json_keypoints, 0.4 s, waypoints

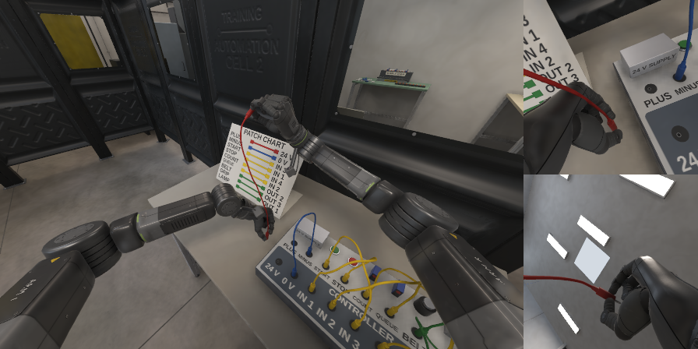R 572 29 1253, 33 90 29, -63 -2 78, 0, tips 18 35 106, 19 56 108, 7 45 63, -10 43 56, -22 42 51. L 463 -20 856, -28 -20 -94, -76 64 9, 9, tips 15 -30 124, 15 -64 125, 6 -44 74, -10 -40 66, -22 -39 59. Base. Head 0 34. Camera 106 0 1388, 80 0 -61, 0 -100 0
{"right": {"points": [533.2, -78.8, 1218.5, 578.8, 29.4, 1245.3, 566.0, 28.9, 1261.2], "thumb": [17.8, 34.8, 106.4], "index": [18.6, 55.7, 108.0], "middle": [6.6, 44.7, 63.2], "ring": [-10.2, 42.6, 56.0], "little": [-22.2, 41.7, 50.9]}, "left": {"points": [496.5, 4.6, 968.5, 452.3, -10.6, 857.1, 474.1, -29.0, 854.6], "thumb": [15.3, -30.0, 124.3], "index": [15.3, -63.6, 125.4], "middle": [6.3, -43.5, 74.1], "ring": [-9.9, -40.2, 66.1], "little": [-21.6, -39.3, 59.5]}, "base": [0.0, 0.0, 0.000], "head": [-0.001, 0.601]}

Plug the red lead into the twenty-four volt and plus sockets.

{"right": {"points": [532.6, -78.5, 1218.9, 578.0, 29.7, 1245.8, 565.5, 29.2, 1261.4], "thumb": [18.8, 47.9, 100.4], "index": [22.5, 39.8, 95.3], "middle": [6.5, 44.7, 63.8], "ring": [-10.3, 42.7, 56.4], "little": [-21.9, 41.7, 50.8]}, "left": {"points": [496.0, 4.8, 968.8, 452.0, -10.4, 857.3, 473.9, -28.9, 854.9], "thumb": [15.4, -30.2, 124.9], "index": [15.2, -64.0, 125.7], "middle": [6.2, -43.5, 74.2], "ring": [-9.6, -40.3, 65.8], "little": [-21.5, -39.3, 59.5]}, "base": [0.0, 0.2, 0.000], "head": [-0.003, 0.601]}
